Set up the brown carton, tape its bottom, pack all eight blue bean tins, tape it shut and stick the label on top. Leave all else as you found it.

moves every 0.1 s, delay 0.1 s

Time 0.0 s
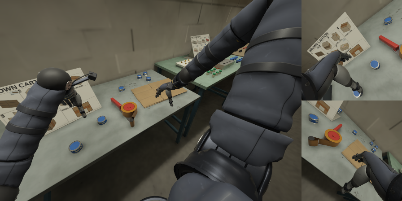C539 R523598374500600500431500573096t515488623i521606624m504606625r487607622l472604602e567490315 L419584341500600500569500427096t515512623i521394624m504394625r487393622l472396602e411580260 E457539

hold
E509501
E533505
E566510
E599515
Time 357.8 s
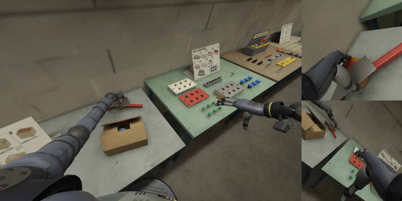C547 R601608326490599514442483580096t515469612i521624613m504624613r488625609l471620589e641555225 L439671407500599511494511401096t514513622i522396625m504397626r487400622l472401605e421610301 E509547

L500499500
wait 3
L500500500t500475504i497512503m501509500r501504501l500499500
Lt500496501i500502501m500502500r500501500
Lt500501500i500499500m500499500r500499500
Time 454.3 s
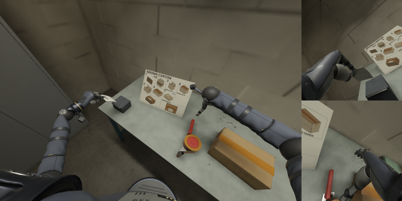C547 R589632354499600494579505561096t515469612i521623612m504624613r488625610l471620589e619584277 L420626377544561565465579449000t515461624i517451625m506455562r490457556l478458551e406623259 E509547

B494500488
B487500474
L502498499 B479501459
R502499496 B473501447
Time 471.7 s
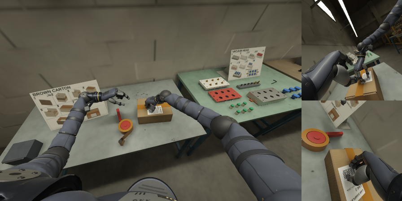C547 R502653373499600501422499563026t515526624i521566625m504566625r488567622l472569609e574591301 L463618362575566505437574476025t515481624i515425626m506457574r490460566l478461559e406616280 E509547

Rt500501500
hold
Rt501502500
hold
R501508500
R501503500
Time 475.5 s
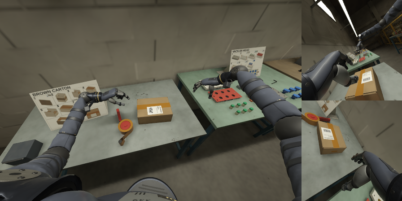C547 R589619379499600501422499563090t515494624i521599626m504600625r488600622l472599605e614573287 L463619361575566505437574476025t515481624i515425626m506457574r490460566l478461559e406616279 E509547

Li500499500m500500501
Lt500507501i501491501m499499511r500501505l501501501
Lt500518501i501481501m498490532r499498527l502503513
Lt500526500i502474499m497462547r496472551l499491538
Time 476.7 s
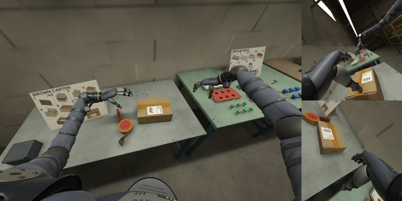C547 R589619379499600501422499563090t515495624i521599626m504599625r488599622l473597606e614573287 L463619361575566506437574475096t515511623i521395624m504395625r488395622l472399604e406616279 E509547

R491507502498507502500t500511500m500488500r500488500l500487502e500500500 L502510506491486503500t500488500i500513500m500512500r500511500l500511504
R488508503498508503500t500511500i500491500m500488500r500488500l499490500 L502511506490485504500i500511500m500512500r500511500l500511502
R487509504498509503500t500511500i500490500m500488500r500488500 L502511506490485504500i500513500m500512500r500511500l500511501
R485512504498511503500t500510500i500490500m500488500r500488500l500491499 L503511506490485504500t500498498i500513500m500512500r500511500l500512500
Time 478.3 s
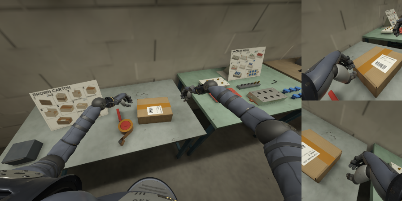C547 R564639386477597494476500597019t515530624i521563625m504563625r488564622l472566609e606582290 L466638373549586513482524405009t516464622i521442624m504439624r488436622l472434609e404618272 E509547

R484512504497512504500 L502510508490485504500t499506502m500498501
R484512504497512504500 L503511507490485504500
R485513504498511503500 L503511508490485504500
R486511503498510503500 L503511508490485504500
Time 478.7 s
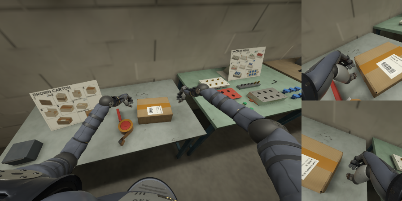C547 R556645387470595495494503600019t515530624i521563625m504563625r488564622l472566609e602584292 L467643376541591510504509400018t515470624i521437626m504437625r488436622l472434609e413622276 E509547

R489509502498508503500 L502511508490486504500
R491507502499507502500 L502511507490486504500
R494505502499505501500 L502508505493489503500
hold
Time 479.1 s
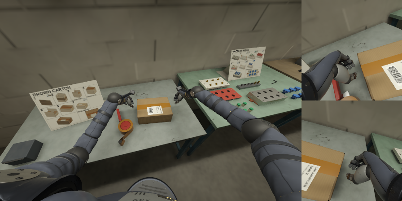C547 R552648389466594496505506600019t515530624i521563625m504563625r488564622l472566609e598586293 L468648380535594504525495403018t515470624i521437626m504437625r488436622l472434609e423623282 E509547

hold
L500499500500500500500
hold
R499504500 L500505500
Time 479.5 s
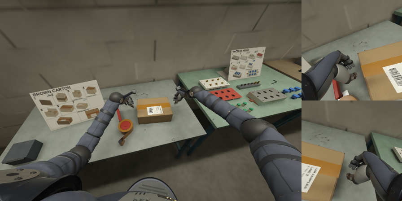C547 R551649389466594496506506600019t515530624i521563625m504563625r488564622l472566609e598586294 L468648380534594504527494404018t515470624i521437626m504437625r488436622l472434609e425623283 E509547

R498512499 L501512499
R496522498 L502522499
R494531498 L502530499
R492530499 L504530499
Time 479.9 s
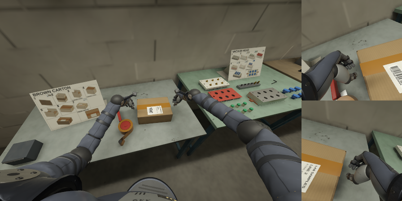C547 R550655388466594496506506600019t515530624i521563625m504563625r488564622l472566609e596589294 L468655380534594504527494404018t515470624i521437626m504437625r488436622l472434609e425624282 E509547

R491524499 L507524500
R489515499 L510515501
R488509498 L512508501
R491503499 L510503501
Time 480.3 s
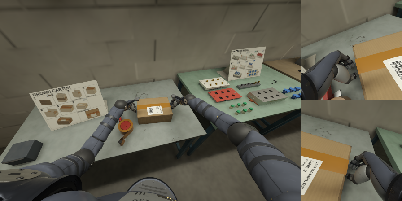C547 R546665388466594496506506600019t515530624i521563625m504563625r488564622l472566609e589594294 L471664380534594504527494404018t515470624i521437626m504437625r488436622l472434609e428626280 E509547

R496501499
hold
Li501500500
hold
R495500497t502500500e503498500 L504500500500501500500t501500500
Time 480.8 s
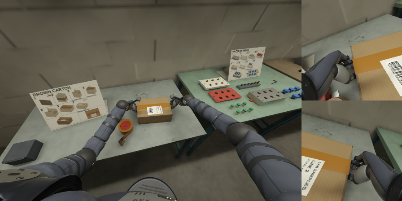C547 R545665388467594496506506600018t514531624i520564625m504563625r488564622l472566609e588594294 L473665380534594504527494404018t514470624i520437626m504437625r488436622l472434609e430626281 E509547

R492500493500501501500i501499500e506499498 L508500501500502500500
R492501487500504501500t503499500e511501494 L510500501500505499500t502500500
R493501480500506501500 L511500501500507499500
R493501476500506501500t504497501i502497500 L511500501500508499500
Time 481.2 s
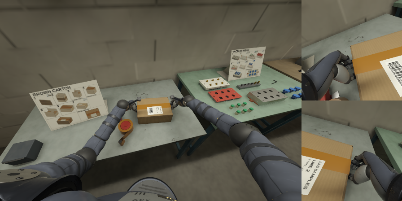C547 R545665386467594498510506599017t513532624i520565626m504563625r488564622l472566609e592594293 L473665381533594503525494403018t514470624i520437625m504437625r488436622l472434609e430626282 E509547

R493501475499506501500 L511500501500509499500i502500500
R493501475499506502500t504497501i502496500 L512501501500510498500t504501501
R493501474499507502500i502496499 L513501501500510498500
R492502472499507502500t503497501 L513500500500510498500t505502501i503500500
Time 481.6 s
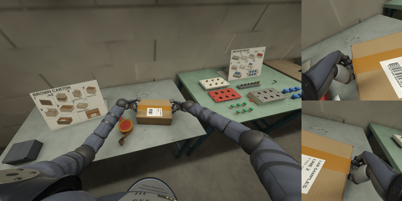C547 R546665376467595502522505597018t515531624i520564626m504563625r488564622l472566609e600596286 L475665381533594499514495401017t513469624i520436625m504437625r488436622l472434609e428624284 E509547

R491501471500507502500 L514500500500511498500t506502501
R491501470500508502500e509509485 L516501501500511499500i502501500
R490501470500508502500 L517500500500511499500t507503501
R489501469499508502500 L517500499500512498500i502502500
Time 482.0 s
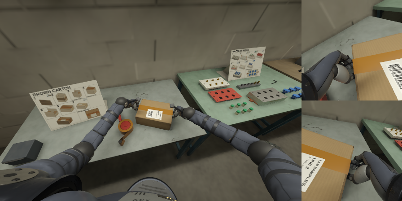C547 R547665365468594507535505593019t516530625i521563625m504563625r488564622l472566609e606600278 L477665382532594495500494400017t512468624i521436625m504437625r488436622l472434609e427622287 E509547

R489501469499509502500 L518500499500512498500t508504501
R488501469500509502500t501499500 L519500499499512498500t509504501i501502500
R487501470500509502500t500499500 L521500498499512498500
R487500471499508502500e498509490 L521500497500511498500t510504501
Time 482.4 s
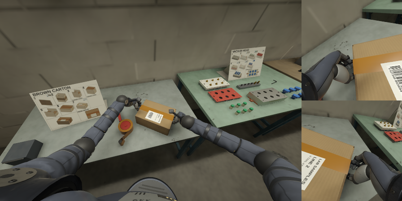C547 R547665352469594512550505587019t517529625i521563625m504563625r488564622l472566609e608604271 L481665383531594489484494401017t512469624i522437626m504437625r488436622l472434609e428620291 E509547

R486500472499508502500t499500500i502497500e497508492 L522500497500511498500t511504501
R486500473500508502500t499501500e496510492 L522500496500511498500t512504501
R486500475500508502500e494511492 L522500495499511498500t513504501
R486501477500507501500t499501500i502496499e492511493 L522500494499510498500t514504501
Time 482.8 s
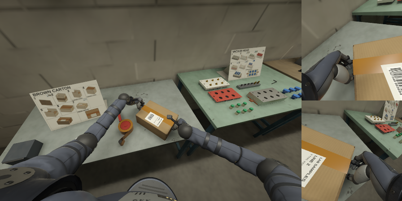C547 R544665340471594517563505578020t516529625i521564626m504563625r488564622l472566609e608608266 L486665383529595485469494405017t511469624i522437626m504437625r488436622l472434609e430618295 E509547

R486501479500507501500i502496499e491511494 L522500494499509498500t515504501i500500499
R485500479500506502500e491511494 L522500494499509498500t517504501
R485500479500506502500e491511494 L522500493499509498500
R488500485500505502500e492508497 L518501493499507499500t519505501
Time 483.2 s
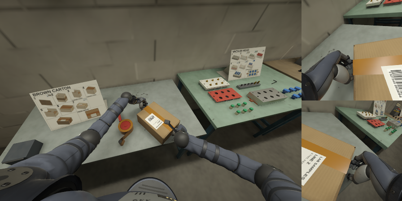C547 R542665330474595520572505569018t515530625i521563625m504563625r488564622l472566609e606613262 L492665382527594481456494410017t510469624i522437625m504437625r488436622l472434609e433616299 E509547

Lt521505501
R493500501 Lt521505501i499499501
Lt522505501
Ri502498500 Lt523504501
R495499499 L504500498t524504501
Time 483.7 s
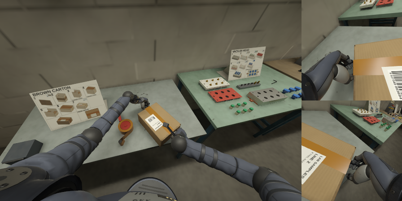C547 R541665326475595521576505564018t515530625i521562625m504563625r488564622l472566609e604614261 L494665382525594479450494414018t510469624i521436625m504437625r488436622l472434609e435615300 E509547

R499497495501497502500 L499498503t525504501
R502493493i502499500 L496493507
R505486493501498501500 L493486509500498499500t516504499
R506475492i501501500 L492475508t512504499
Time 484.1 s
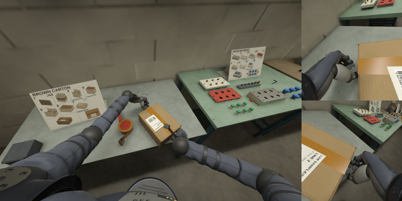C547 R541664323474594521575506566017t515530625i522561625m504563625r488564622l472566609e606614259 L493664384526594478450494414019t525470625i521436626m504437625r488436622l472434609e435613301 E509547

R506464492i499502500 L492463507t504502499
R505462494i498502500e510489506 L494461507t491499501
R504468495 L496468505t484497501
R503480502500497500500 L498480499499498500500t485497500
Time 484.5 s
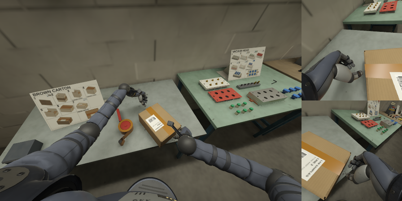C547 R543651321473594522574506567018t515530625i522562625m504563625r488564622l472566609e610610260 L490650388527594479452495413022t534473624i521436626m504437625r488436622l472434609e432610305 E509547

R501490510500493500500 L499490490499494500500t488497499
R500495518500489500500 L500497480500489500500
R499495526500485500500 L500497473500485500500
R499495531500482500500 L500496469500482500500
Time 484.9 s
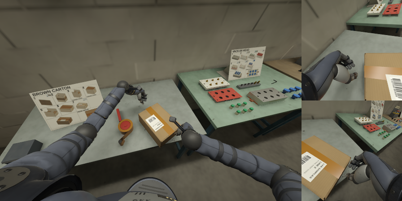C547 R544645324471594519568506573018t515530625i521563625m504563625r488564622l472566609e613606262 L489645384528594481460494409018t516470624i521436626m504437625r488436622l472434609e428612301 E509547

R500494533500481500500e508481512 L501496467500481500500
R500494533500481500500e507481513 L501497467500482500500
R500495532500481500500e505483513 L501497468499482500500e496514475
R499497532500481500500 L501497468499482500500e499514477
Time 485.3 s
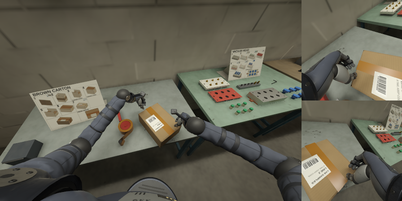C547 R543642338468594510545506589018t515530625i521563625m504563625r488564622l472566609e616599267 L489643370532594490486495401018t515469624i521436626m504437625r488436622l472434609e424620289 E509547

R499498532500482500500 L502496468499482500500
R499501532500482500500 L502498467499481500500
R499503532501481500500 L501499468500481500500
R499506532501481501500 L502503468500482500500
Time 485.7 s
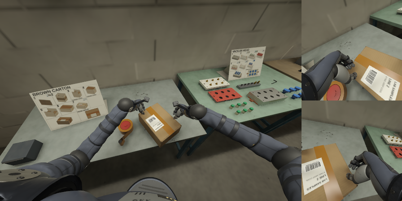C547 R543642351466594500520507598018t515530625i521563625m504563625r488564622l472566609e616593273 L490641357534594499514494401018t515469624i521436626m504437625r488436622l472434609e425626278 E509547

R499508532500482501500 L502507467499482500500
R499511532500482500500 L502511467499482501500
R499512532501481500500 L502514468499482501500
R499510529501484500500 L502514472499484500500
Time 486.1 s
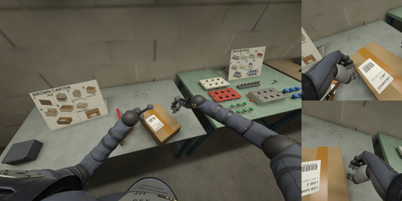C547 R542645365467594491492507599018t515530625i521563625m504563625r488564622l472566609e610590282 L490643343533594509540494409018t515469624i521436626m504437625r488436622l472434609e430632266 E509547

R499507522501488500500 L502511478500488500500
R499504513501493500500 L501507487500493501500e504502489
L501503494e501500498
R500500501500499500500
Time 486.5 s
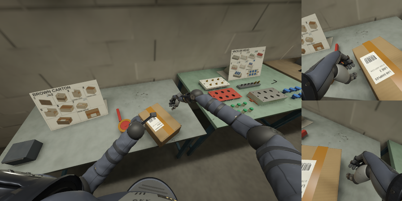C547 R542648374469594485473506596018t515530625i521563625m504563625r488564622l472566609e602590289 L491648334531594515557494418018t515469624i521436626m504437625r488436622l472434609e434634256 E509547

hold
hold
R500501499 L500502500
R500507498 L501507500
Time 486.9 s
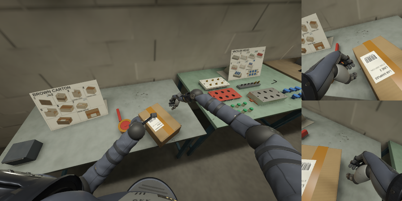C547 R542648375469594485472506596018t515530625i521563625m504563625r488564622l472566609e602590289 L491648334531594515557494418018t515469624i521436626m504437625r488436622l472434609e434634257 E509547

R500515496500501500500e500503498 L502514500
R500523493500502500500 L504523500500501500500
R500528492 L504529499
R498528491500501499500 L505527500500501499500
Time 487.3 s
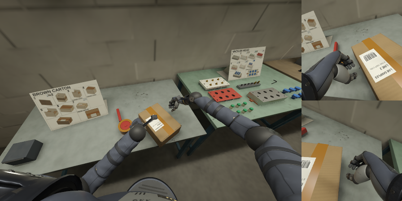C547 R542654373469594486474506596018t515530625i521563625m504563625r488564622l472566609e602591288 L492654334531594515556494418018t515469624i521436626m504437625r488436622l472434609e434634255 E509547

R496522492 L506521502500501499500
R494514493500501500500 L508513504500501500500
R492508492 L509507506e505500508
R491503493 L509503507e503499512
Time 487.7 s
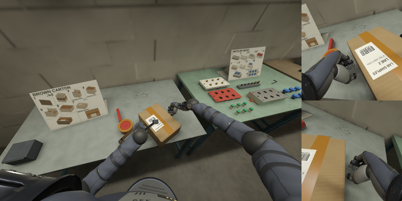C547 R541664370469594486475506597018t515530625i521563625m504563625r488564622l472566609e600596286 L494663335531594514555494417018t515469624i521436626m504437625r488436622l472434609e435635253 E509547

R492502493 L508503507e502499512
R493503495t502499500 L506501504e502499508
Rt506497501 L505501502
R496503498t508496501
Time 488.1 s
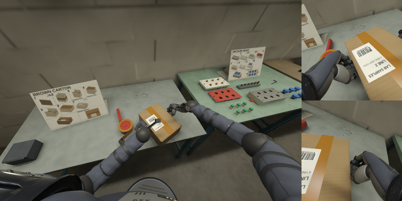C547 R539664368469594487475506597015t509534623i521563625m504563625r488564622l472566609e601597286 L497665337531594514556494417017t515469624i520438625m504437625r488436622l472434609e436634258 E509547

Rt509495501 Li502498501
R496503496t510495501 L505501502500502499500i502497501
R499503489500504501500t511494502 L504501502500505499500
R503503480500508501500t512493502 L503501501500509499500i502496501
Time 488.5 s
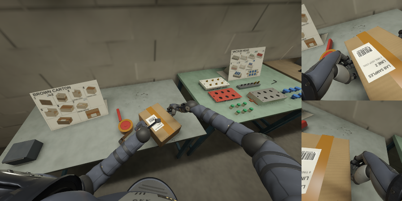C547 R539664368469594486475506597015t509534623i521563625m504563625r488564622l472566609e601597286 L497665337530594514556494417017t515469624i520439625m504437625r488436622l472434609e435634258 E509547

R504503474499510501500t514492502 L503500500500511499500i503496501
R503503472499511501500t514491502 L503500500500512499500i503495501
R502503470500511501500t515490503 L503500501500513499500
R501503468500512501500t516490503e515509475 L504500502500514499500i503496502
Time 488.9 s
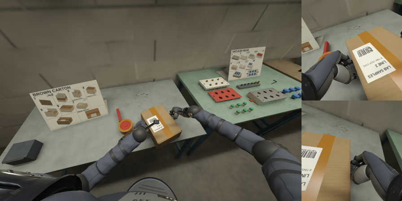C547 R543664360468594491489506599015t511534623i521563625m504563625r488564622l472566609e608598278 L496665337532594510544494411017t515469624i521437625m504437625r488436622l472434609e430633259 E509547

R501502467499513501500t516489503 L506500501500514498500
R500503467499513501500t516489502 L507500500500514498500
R498502467499512502500t516489502 L508501500500515498500
R497502467499512502500t516489502 L510501500500515499500
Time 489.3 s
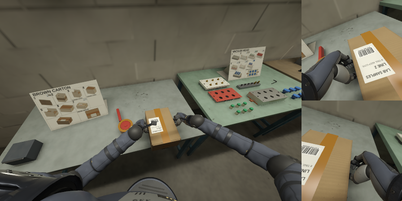C547 R547664347467595497507505600016t513533624i521563625m504563625r488564622l472566609e615601266 L495664337533594504528495404019t515469624i521434626m504437625r488436622l472434609e423631261 E509547

R495502470499512502500t516489502 L511501499499514499500i502501500
R494502472500511502500 L512501498499513498500e492494512
R493502473500510502500t515490501i501502501 L512501498499513498500i502503499
R493502475499509502500i501503501 L512501498499512498500t502502501i502504499
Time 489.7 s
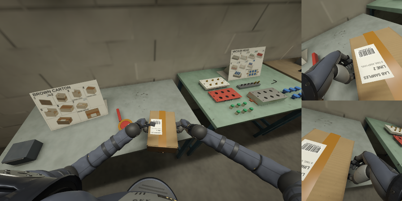C547 R549664335467594503525505597017t515531624i521561625m504563625r488564622l472566609e618605256 L497664338533594498510495401018t513468624i521433626m504437625r488436622l472434609e419628266 E509547

R492502485499506501500 L511501497500508498500t503502501
R491501494 Lt505503501i502505499
R491501499500500502500t512492501i501505502 Li502506499
L508501496499502498500t506504501i502507499
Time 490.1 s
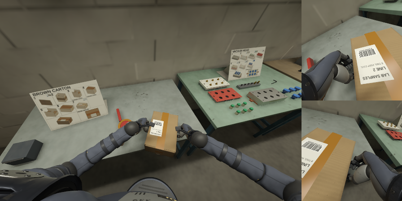C547 R549665329468595506534505594018t517530624i521561625m504563625r488564622l472566609e618607251 L498664338532595495501495400018t512468624i521433626m504437625r488436622l472434609e417627268 E509547

Lt507504501
Rt511492501i501505501 Li501507498
R491501499i501506501 L509501494t507503501i501508498
R492501495t510492501 L509501491t508503501i500508498
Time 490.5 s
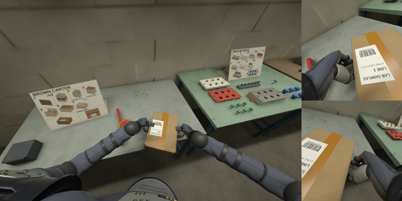C547 R549665329468595506534505594018t517530624i521562625m504563625r488564622l472566609e618607251 L498664338532595495500495400019t513469624i522434626m504437625r488436622l472434609e417627268 E509547

R494501492 L509501488
R499501493 L504501490t509503502i500509498
R504500495t509492502i501505501 L497500494
R509499497 L491499499t509503501i500507498
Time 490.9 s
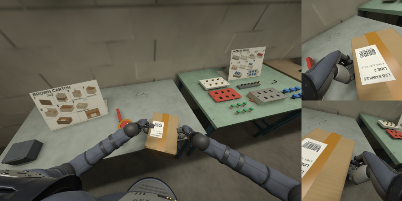C547 R550665326467594506533506594023t518527625i522566626m504563625r488564622l472566609e619606249 L498664336533594494499494400016t514470625i522440625m504437625r488436622l472434609e416627267 E509547

R511494498t505496501i500498499 L488494501i500498500
R511482498t500501500i499496499e512485499 L489482502t503501500i499495501
R509469498t492506499e514481501 L491470501t496498499i499494501
R508460499t491507499e513480502 L493460502t494497499
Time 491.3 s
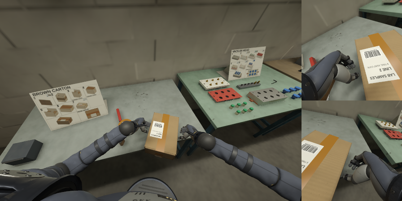C547 R554659325466594506533506594026t524523626i521565626m504563625r488564622l472566609e623602247 L493659336534594494499494400019t522472625i521439625m504437625r488436622l472434609e412625267 E509547

R507455500t493506499i500499500e512480503 L494454501t494498499
R506453499t497503499e511479504 L494452501
R505454499 L495454501
R504462499 L496463501
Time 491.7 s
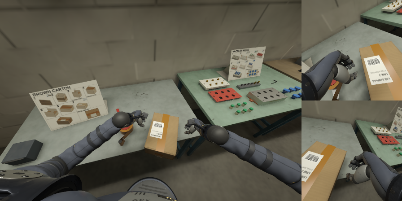C547 R557640325466594506534506594019t515530625i521563626m504563625r488564622l472566609e628594248 L490640337534594494499494400018t515470624i521437625m504437625r488436622l472434609e409621273 E509547

R503473499 L497473500
R501486500 L498486500
L499496500
hold
